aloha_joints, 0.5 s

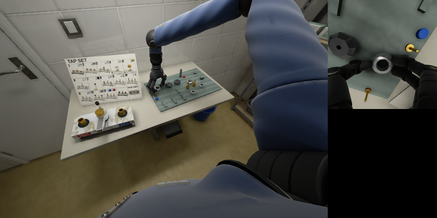R joints 112 28 -126 98 -62 15 38, 809 -171 15, 1 1 -100, -50 87 0, 47, tips 0 -37 160, 15 33 160, -15 33 160. Torso joints 578. Base. Camera 131 -26 590, 62 -18 -77, -28 -96 0
[1.951, 0.495, -2.197, 1.709, -1.086, 0.259, 0.656, 0.31, 0.000, -0.037, 0.160, 0.015, 0.033, 0.160, -0.015, 0.033, 0.160, 0.578, 0.000, 0.000, 0.000]

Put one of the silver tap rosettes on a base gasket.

[1.961, 0.498, -2.191, 1.714, -1.095, 0.266, 0.658, 0.21, 0.000, -0.032, 0.158, 0.015, 0.031, 0.160, -0.015, 0.029, 0.160, 0.578, 0.000, 0.000, 0.000]
